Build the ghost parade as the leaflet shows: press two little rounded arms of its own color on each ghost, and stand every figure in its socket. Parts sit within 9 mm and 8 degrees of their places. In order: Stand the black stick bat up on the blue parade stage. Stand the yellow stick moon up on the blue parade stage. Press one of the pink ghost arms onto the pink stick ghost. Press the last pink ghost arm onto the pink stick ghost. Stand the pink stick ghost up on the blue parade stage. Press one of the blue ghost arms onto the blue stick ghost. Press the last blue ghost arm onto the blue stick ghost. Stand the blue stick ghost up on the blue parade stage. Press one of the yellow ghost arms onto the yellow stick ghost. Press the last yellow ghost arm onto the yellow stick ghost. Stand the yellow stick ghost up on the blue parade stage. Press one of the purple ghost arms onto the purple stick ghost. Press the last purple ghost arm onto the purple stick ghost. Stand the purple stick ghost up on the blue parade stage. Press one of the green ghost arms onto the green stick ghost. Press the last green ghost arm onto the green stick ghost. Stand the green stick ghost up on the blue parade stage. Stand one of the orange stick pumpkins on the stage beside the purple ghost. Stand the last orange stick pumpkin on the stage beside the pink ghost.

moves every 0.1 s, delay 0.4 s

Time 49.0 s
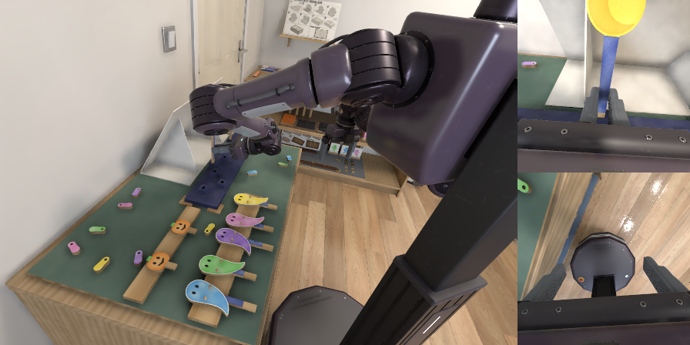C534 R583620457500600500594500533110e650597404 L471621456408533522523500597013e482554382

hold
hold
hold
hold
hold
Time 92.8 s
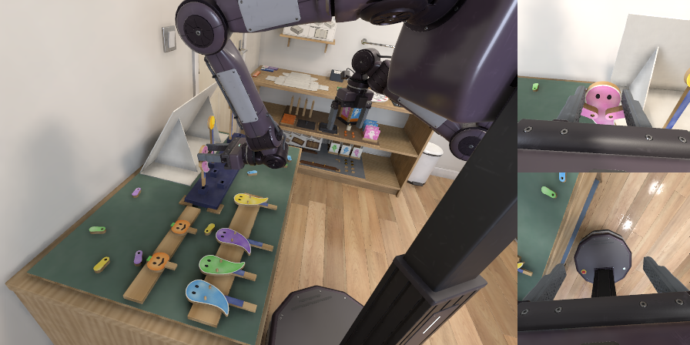C534 R583589458500600500594500533110e650565404 L469602417405521523523500597050e479513385

L501499499
L501501499
L501502499
L501502499
L501503499
L501503500
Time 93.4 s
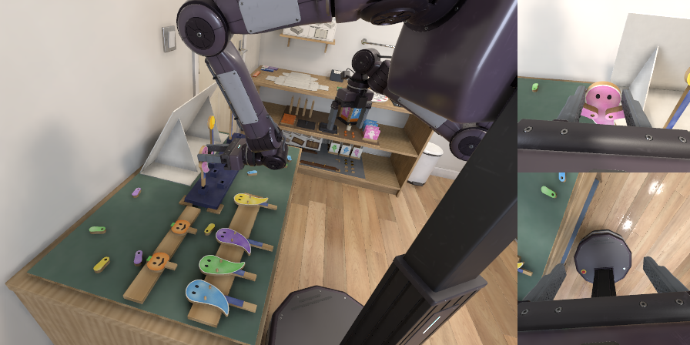C534 R583589457500600500594500533110e650565404 L469602417405521523523500597050e479514385

L501503500
L501503499
L501503499
L501504499
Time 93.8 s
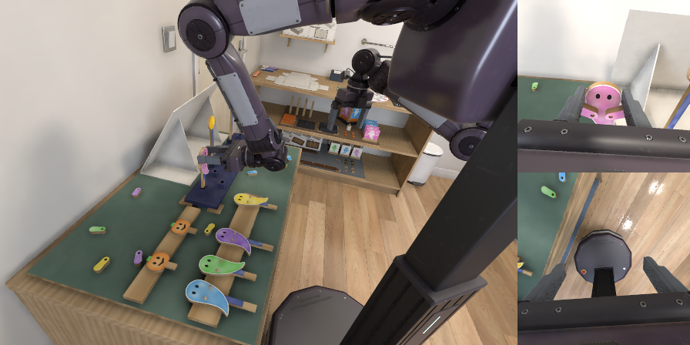C534 R583589457500600500594500533110e650565404 L469604417405521523523500597050e479515385

L501504499
L502503499
L501503499
L501503499
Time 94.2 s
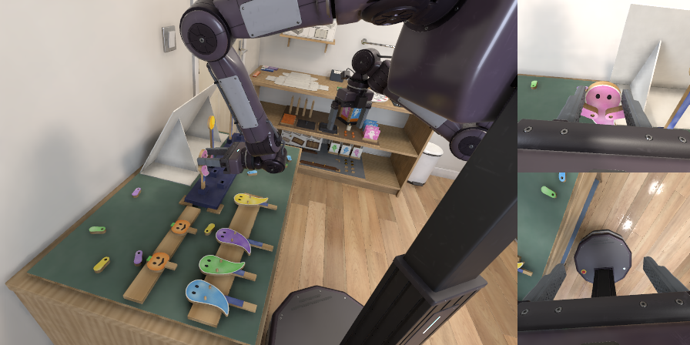C534 R583589457500600500594500533110e650565404 L468606417405521523523500597050e480516386

L501503499
L501502499
L501502499
L502502499
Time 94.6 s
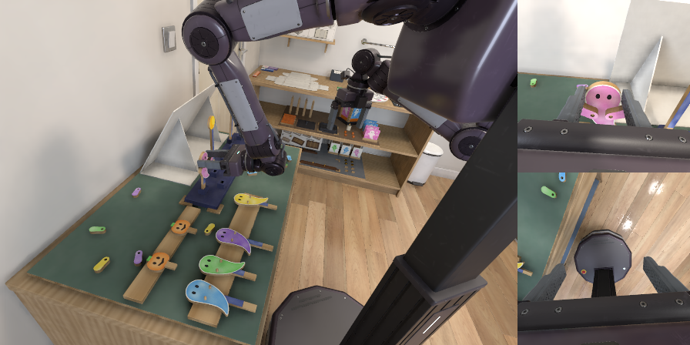C534 R583589457500600500594500533110e650565404 L468608417405521523523500597050e481518386

L502501499
L502502499
L502503499
L501499499
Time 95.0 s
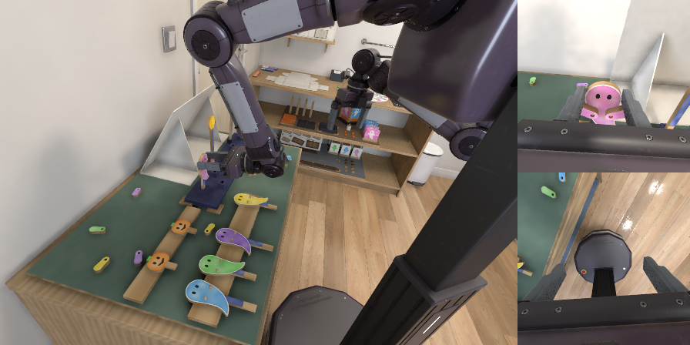C534 R583589457500600500594500533110e650565404 L468609417405521523523500597050e481519386

hold
hold
hold
hold
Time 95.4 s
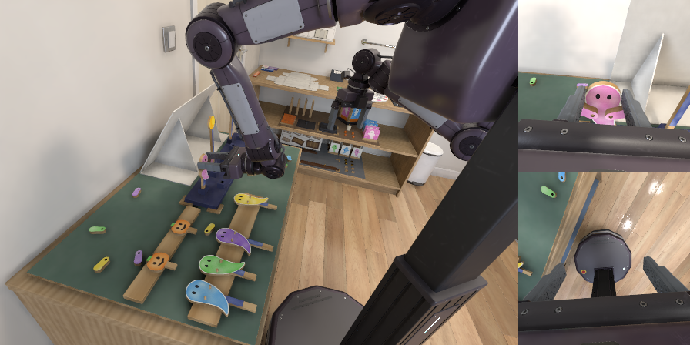C534 R583589457500600500594500533110e650565404 L469609417405519523523500597050e482520387

hold
L502499499500500500518
hold
hold
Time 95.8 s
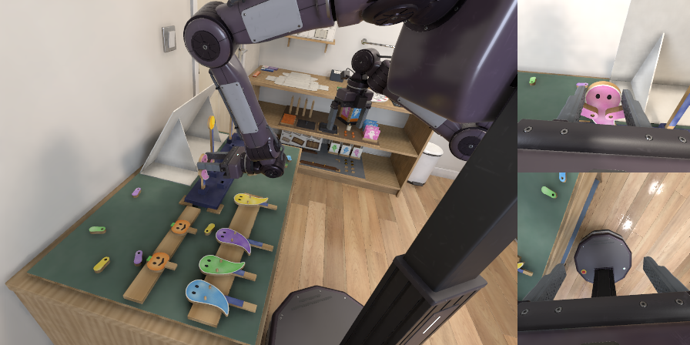C534 R583589458500600500594500533110e650565404 L468609417405521523523500597050e481519386

hold
hold
L501499500
hold
hold
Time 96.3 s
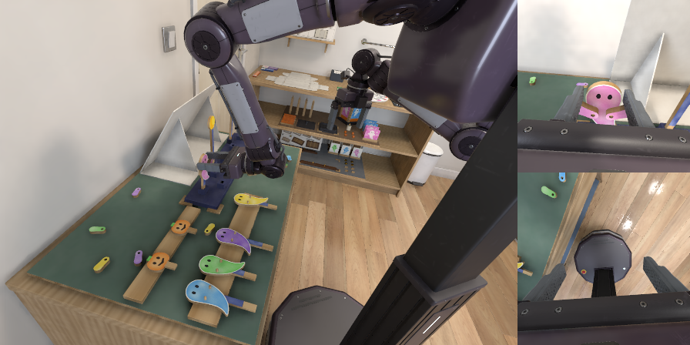C534 R583589457500600500594500533110e650565404 L469609417405520523524500597063e481519387

L514496496
L526493493
L525494496499501500500
L518498502498502499500
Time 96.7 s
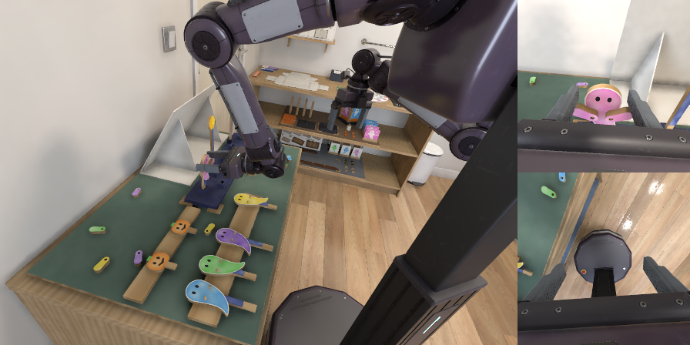C534 R583589457500600500594500533110e650565404 L469609417405521523523500597068e481519386

L519501510496504496500
L523503516493506493462
L526505522491509492500
L528506526490510491500
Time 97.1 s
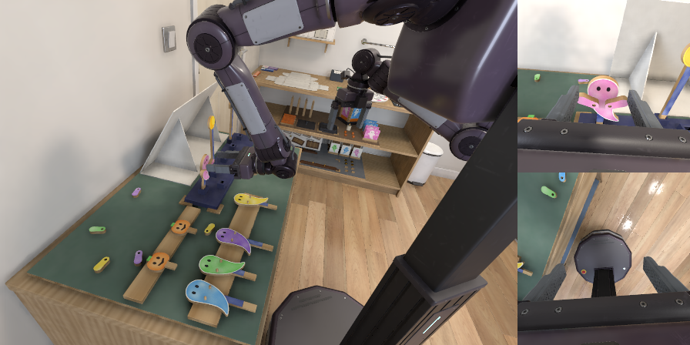C534 R583589457500600500594500533110e650565404 L477608416405521524525501597068e482520388

L528507527489511490500
L526508526489511490500
L525508526490511490500
L524509527490511490500
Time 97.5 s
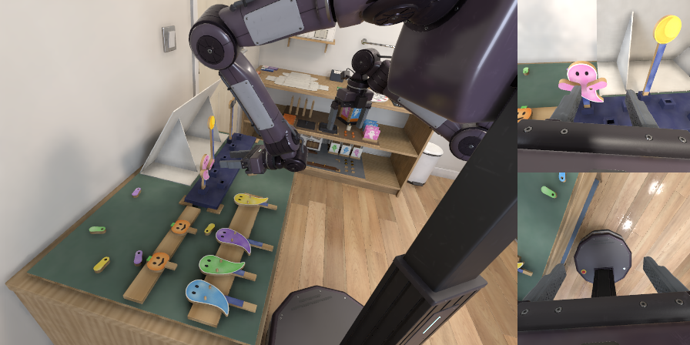C534 R583589457500600500594500533110e650565404 L487610423411534531535509593055e483520389

L524509527490511490500
L525509526489510490500
L525509527489510490500
L525509527490511490500
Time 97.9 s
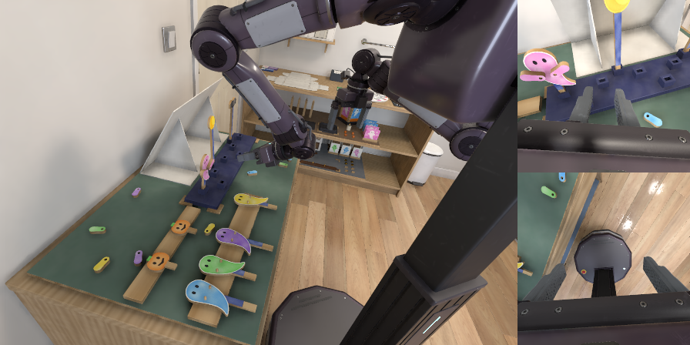C534 R583589457500600500594500533110e650565404 L499613435423552537552518584030e483521389

L525509526490511490500
L524509525490511490500
L524509525490511490500e522528495
L523509526490511490500e525527503
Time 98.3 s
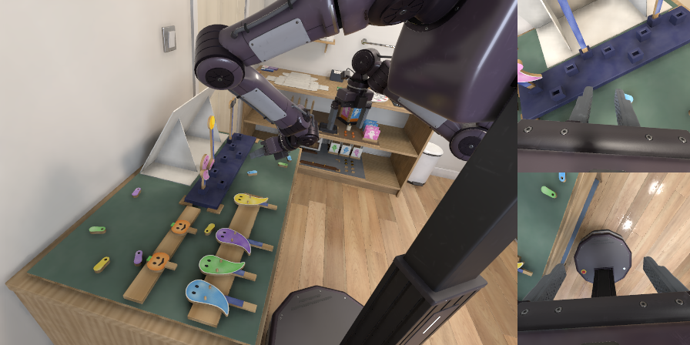C534 R583589457500600500594500533110e650565404 L510618447438569537567523571030e485528382

L523509526490510490500e528526508
L522509525489510490500e530522513
L523509525489511490500e531518521
L524509524490510490500
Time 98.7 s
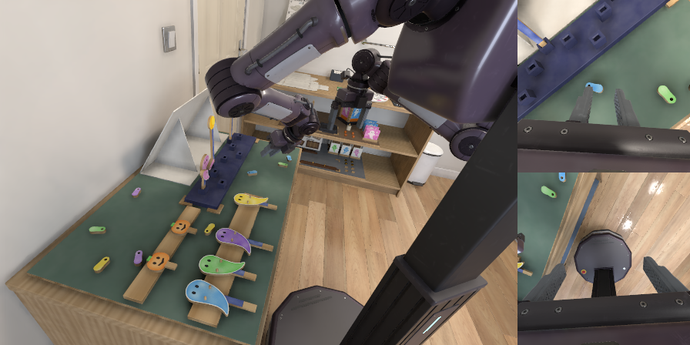C534 R583589457500600500594500533110e650565404 L521622458455583534581522554030e492540377

L524509524490510491500
L523509524489511491500
L523511524489511490500
L523512523490510490500
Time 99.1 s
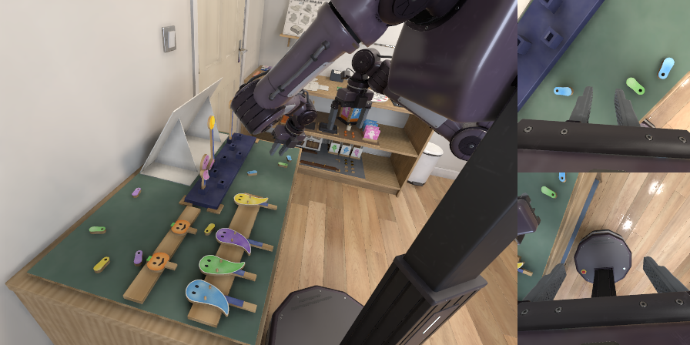C534 R583589457500600500594500533110e650565404 L531627469473593524591517537030e505550382

L521512521491509491500
L517512518492508492500
L511511511495505495500
L505509505498503498500
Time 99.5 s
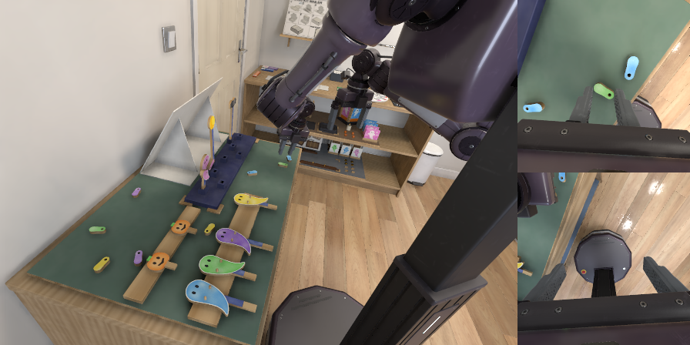C534 R583589458500600500594500533110e650565404 L541633480489599511598508519030e519551397

L501505500
L500500499500500500500
hold
hold
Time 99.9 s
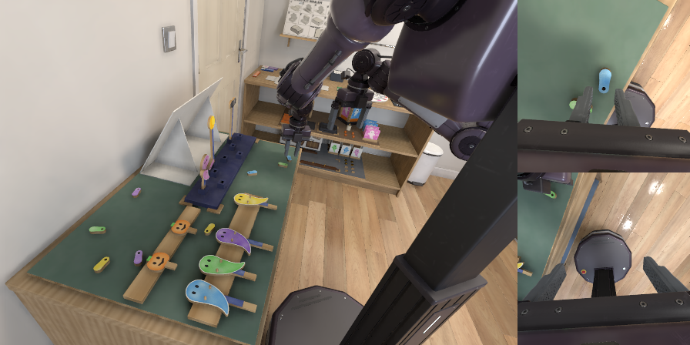C534 R584589458500600500594500533110e650565404 L548638486499600501600501508030e530545412

hold
hold
L500499498
L499500497
hold
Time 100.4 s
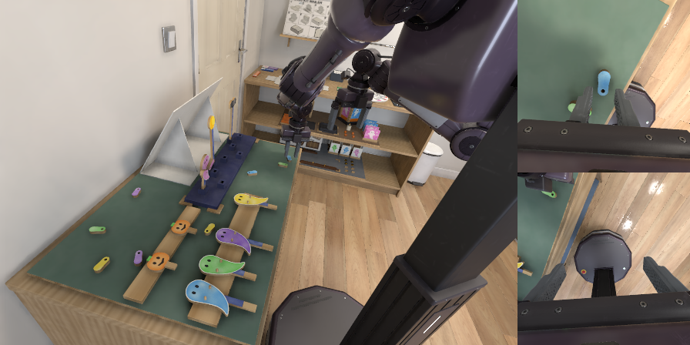C534 R583589457500600500594500533110e650565404 L548639487500600500600500508030e531544414

L500499499
hold
hold
L500500498
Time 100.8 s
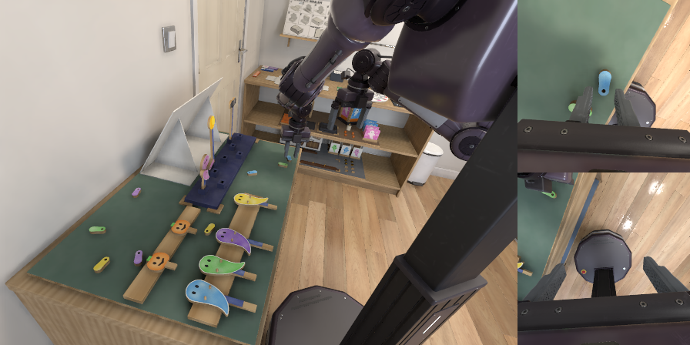C534 R583589458500600500594500533110e650565404 L548639486500600500600500508030e531544414

L500501498
L500504498
L500506499
L501506499
L502506499
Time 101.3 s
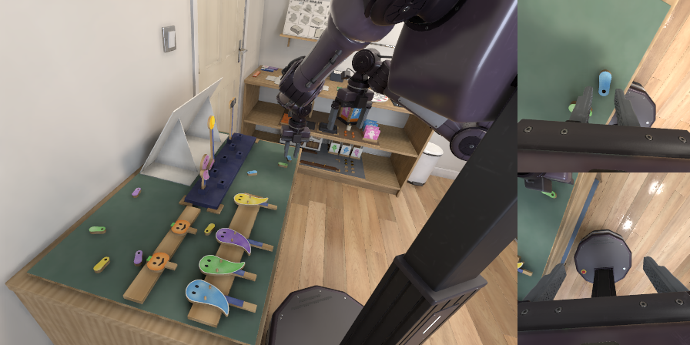C534 R583589458500600500594500533110e650565404 L548639487500600500600500508030e531544414

L501505499
L501502499
hold
hold
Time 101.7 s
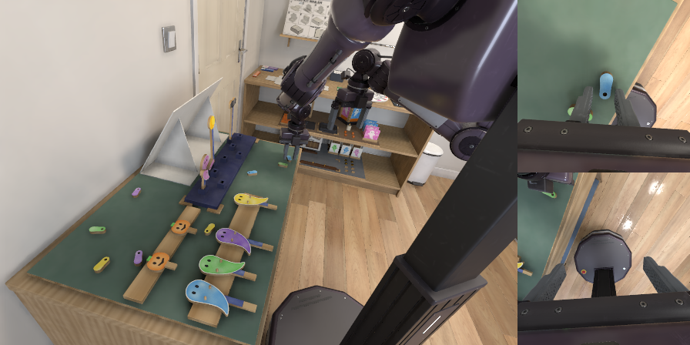C534 R583589458500600500594500533110e650565404 L547642487500600500600500508030e533543415

hold
L500499498500500499470
hold
L500499499
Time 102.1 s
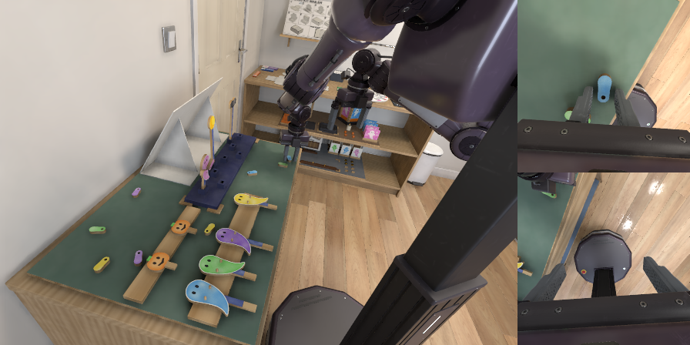C534 R583589458500600500594500533110e650565404 L548644487500600500600500508030e534543415

hold
hold
hold
hold
hold
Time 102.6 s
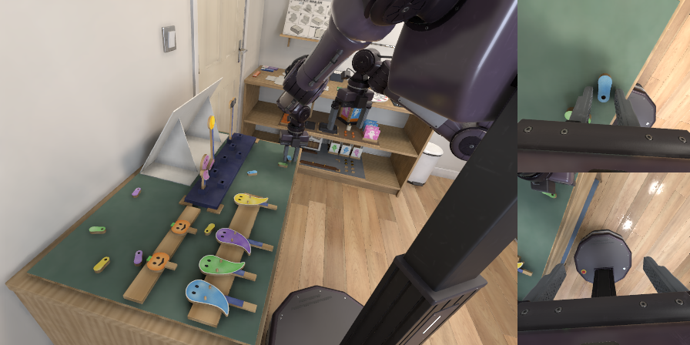C534 R583589458500600500594500533110e650565404 L548644487501600500600499508028e534543416

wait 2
L500492498
L501486498
L500485496
L499487491
L494487481
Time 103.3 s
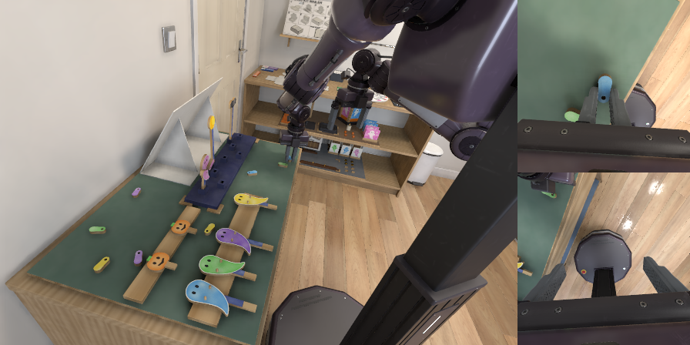C534 R583589458500600500594500533110e650565404 L548644487501600500600499508015e534543416

L490486470500499500500
L487486460e475514465
L486488454500499500500
L485491452
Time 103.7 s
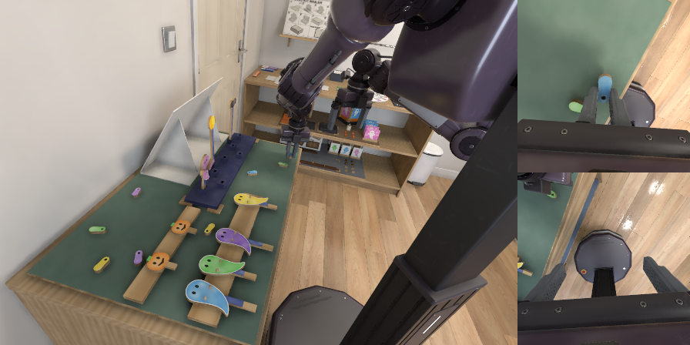C534 R583589458500600500594500533110e650565404 L547638485500600500600500508015e530545412

L484493452499499500500
L483495452499498500500
L483496452
L483497451
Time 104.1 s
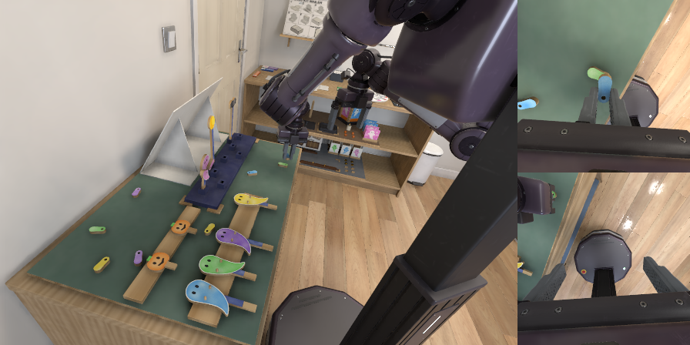C534 R583589457500600500594500533110e650565404 L541633470500600501600500509015e518552396

L483497450500499500500
L483496451e473482459
L484496452499499500500e472475462
L485496452499498500500e478475461
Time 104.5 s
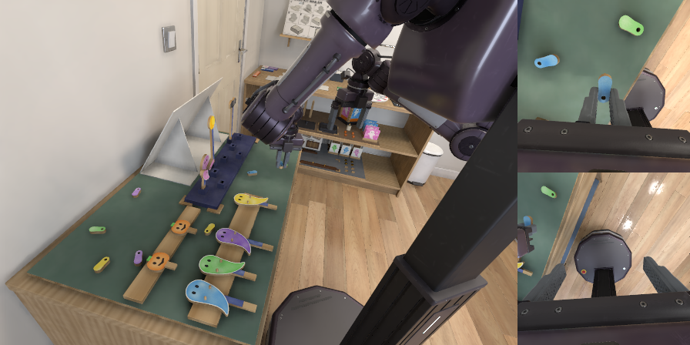C534 R583589457500600500594500533110e650565404 L533630449500600501599500511015e509554377

L486496453
L486497453500499500500
L485498453
L484499453500499500500
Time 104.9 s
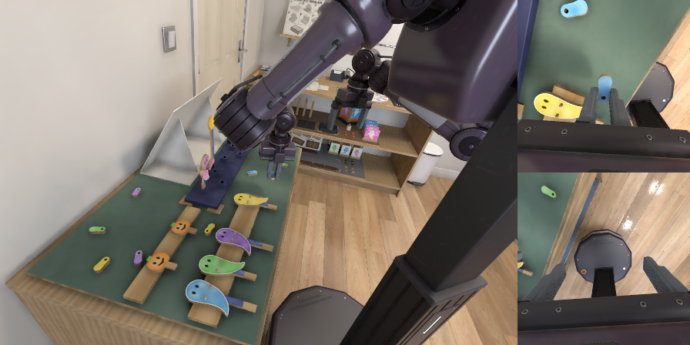C534 R583588457500600500594500533110e650565404 L524629428500600501599500512015e498547358

L483500452
L483501452500499500500
L483500452501498500500
L484500452
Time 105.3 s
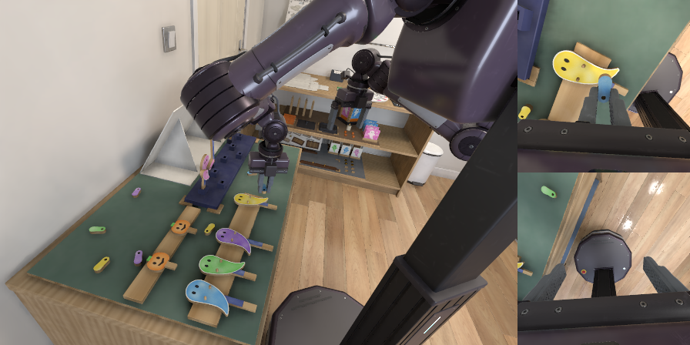C534 R583589457500600500594500533110e650565404 L516627407500600500599500514015e489532341

L486500452500499500500
L486501452
L485502451500499500500
L484503451
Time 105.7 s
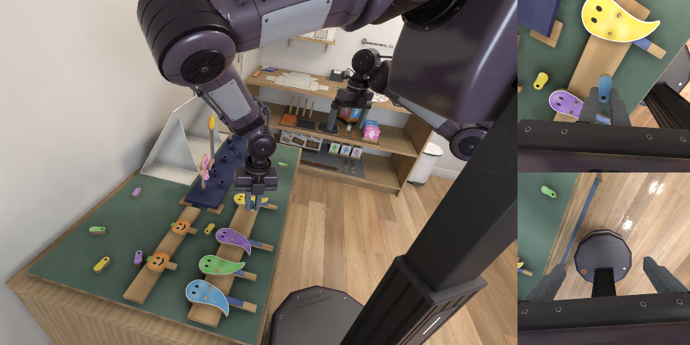C534 R583589457500600500594500533110e650565404 L507628386500600500599500517015e480509335

L484503453501499500500
L484504453501498500500
L484506453
L486507458500499501500
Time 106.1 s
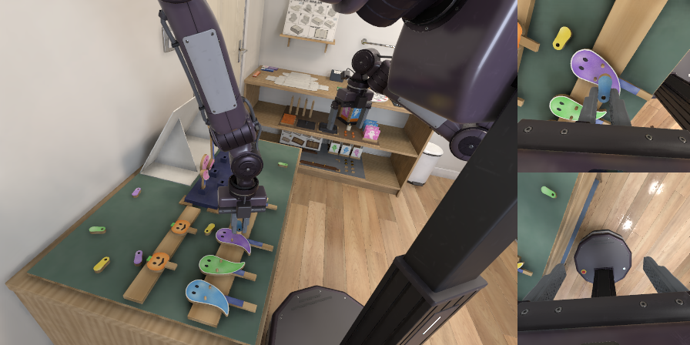C534 R583589458500600500594500533110e650565404 L500629365500600500598500518015e474490344

L488509464
L493509476
L498508487
L500504496
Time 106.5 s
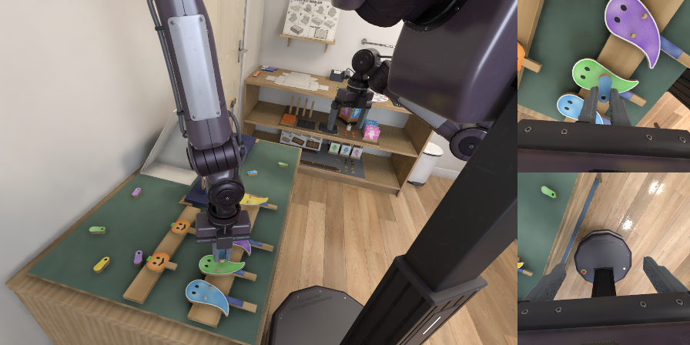C534 R583589457500600500594500533110e650565404 L491631345501600501598499520015e474488346

hold
hold
hold
L501500499
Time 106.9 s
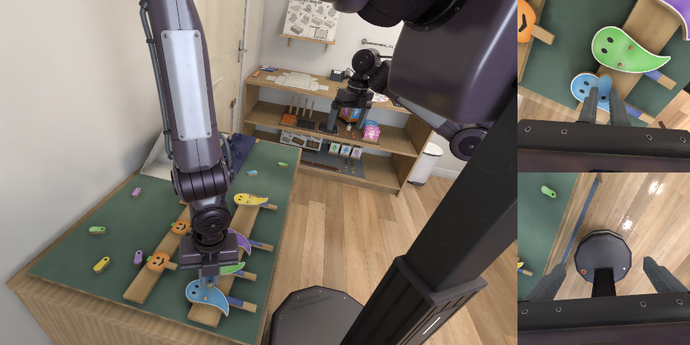C534 R583589457500600500594500533110e650565404 L487635334500600501598500520015e475491342

hold
L502500500500499500500
L503501501
L503502501
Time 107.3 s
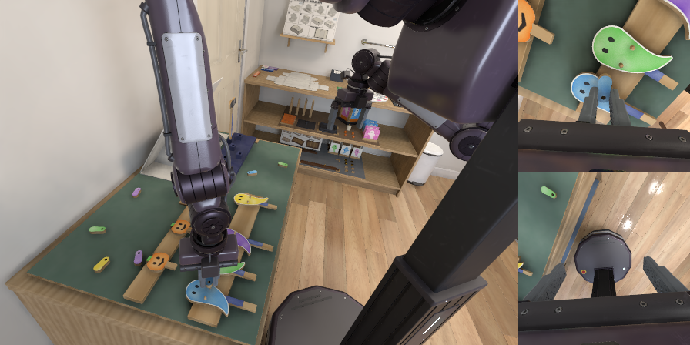C534 R583589458500600500594500533110e650565404 L487635334500600501598500520015e475492342

L502502501
hold
L501501500
hold
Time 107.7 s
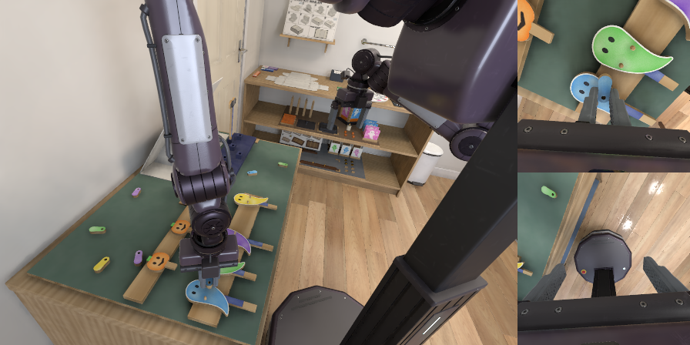C534 R583589457500600500594500533110e650565404 L487636334500600501598500521015e475492341

L502501499
L502501499
L501501500
L501501500
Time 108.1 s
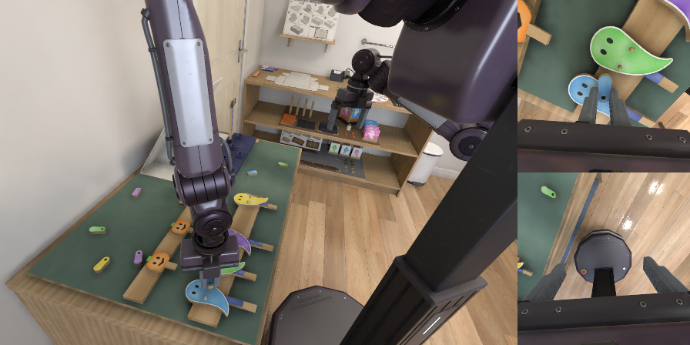C534 R583589457500600500594500533110e650565404 L487637335500600501598500521015e476493340

L501502500
L501502500
L501501500
L501501500
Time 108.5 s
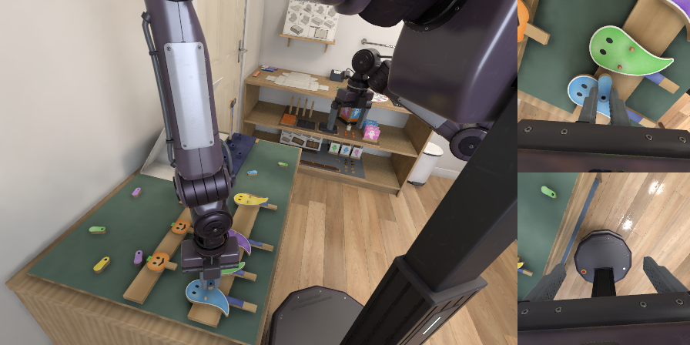C534 R583589457500600500594500533110e650565404 L488638335500600501598500521015e476494340

L501502499
L501502499
hold
L501502499500500500500
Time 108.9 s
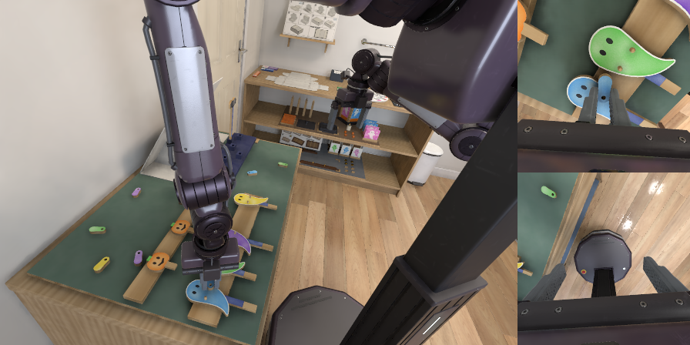C534 R583589457500600500594500533110e650565404 L488639335500600501598500521015e476494339

L501503499
L501499499
hold
L501500499
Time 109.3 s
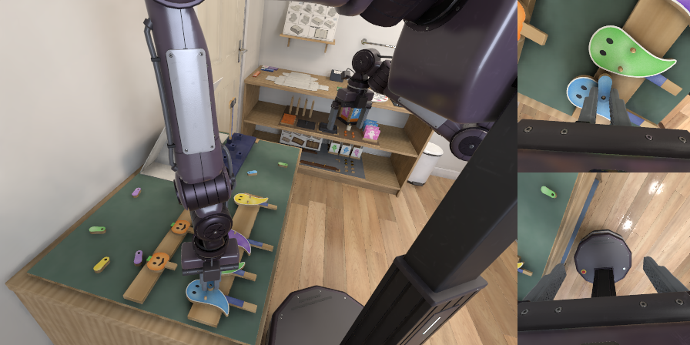C534 R583589457500600500594500533110e650565404 L488639335500600500598500521015e476495338

hold
hold
hold
L502500500500500500514
L502500499500500500513
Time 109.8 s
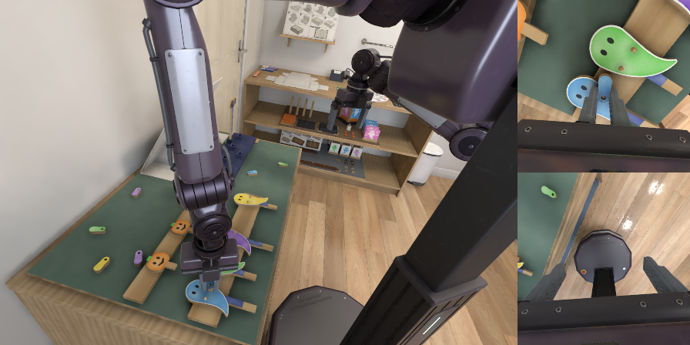C534 R583589457501600500594500533110e650565404 L487639334500600500598500521015e476495338

hold
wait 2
L501499500
hold
hold
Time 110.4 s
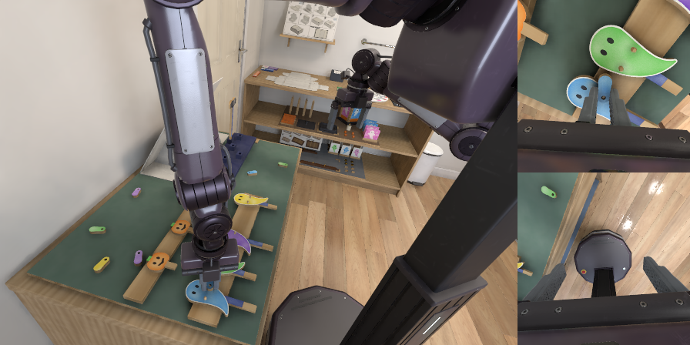C534 R583589457500600500594500533110e650565404 L487639334500600500598500521017e476495338

hold
hold
L501499500
L502499500
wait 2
L502493500
L502486501
L501485503500499500500
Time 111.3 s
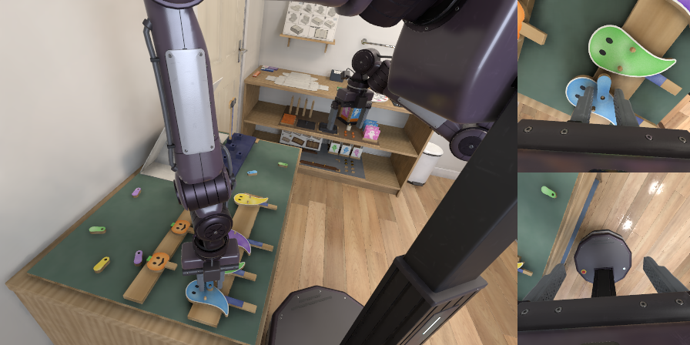C534 R583589457500600500594500533110e650565404 L488639334500600500598500521028e476495338

L502488506500497500500
L504489516500492500500
L505488527500488500500
L505489536500485500500
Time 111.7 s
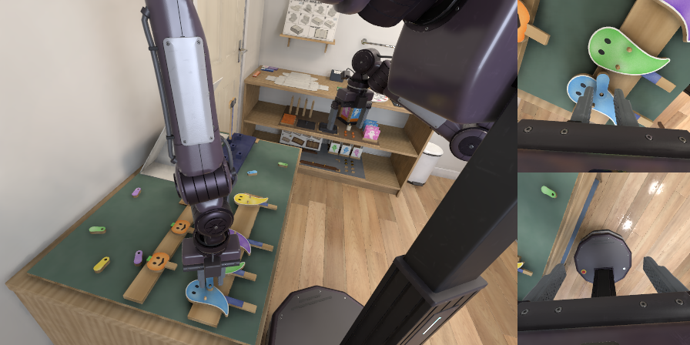C534 R583589457500600500594500533110e650565404 L488635335500600500598500521028e475492341

L505491540500483500500
L505493542500482500500
L505495542500482500500
L506496542500482500500
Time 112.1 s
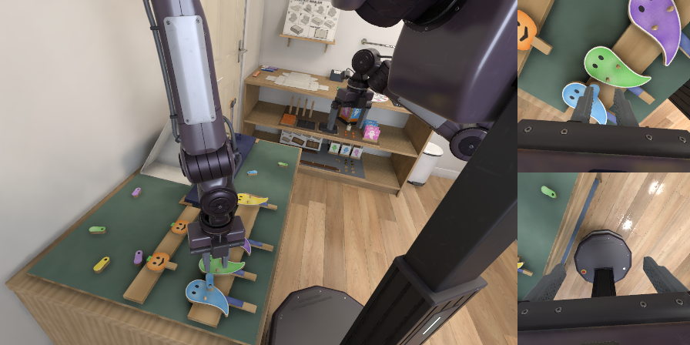C534 R583589457500600500594500533110e650565404 L490631344500600500594500535028e474488346

L506497542500482500500
L506498542500482500500
L506498542500482500500
L505499542500482500500
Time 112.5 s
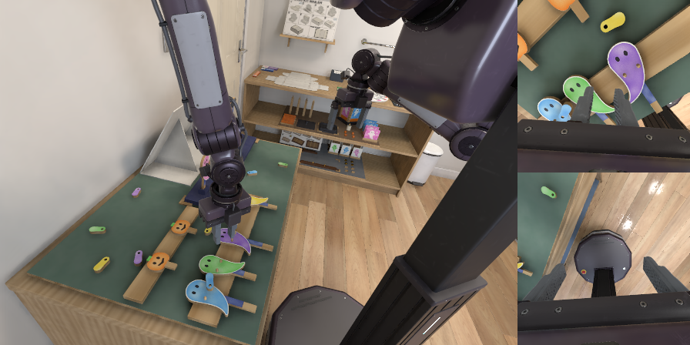C534 R583589458500600500594500533110e650565404 L492628363500600500581500559028e474486347

L505500542500482500500
L505500541500482500500
L506500541500483500500
L506500543500483500500
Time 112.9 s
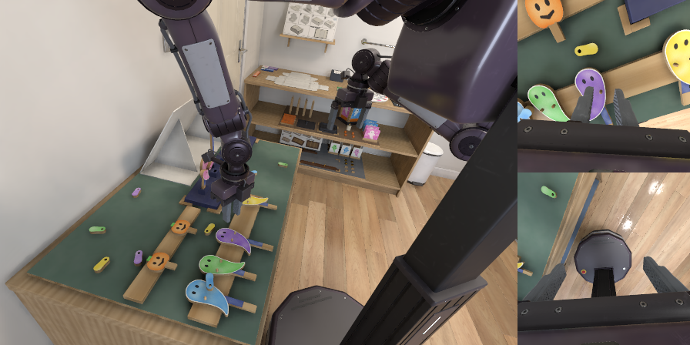C534 R583589457500600500594500533110e650565404 L495627381500600500561500579028e476495341

L507500543499482500500
L507501542499482501500
L506502541500482501500
L506503541500482500500
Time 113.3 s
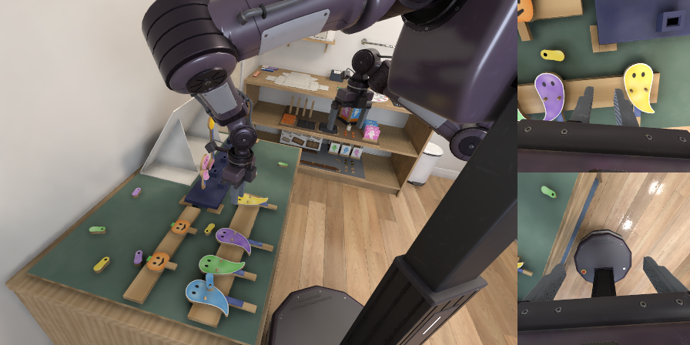C534 R583589457500600500594500533110e650565404 L498628400501600501538499593028e482516337

L506504541500482500500
L505505542500482501500
L505506542500482501500e524527536
L505507542501482500500e533529536
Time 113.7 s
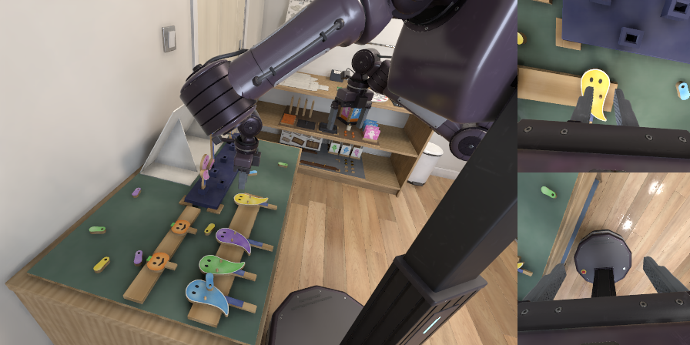C534 R583589458500600500594500533110e650565404 L501629419500600500511500599028e489535347

L506508541501483500500e533524537
L506510537500485501500e528516534
L505512531500487501500e524511529
L503512520500491501500e516507518
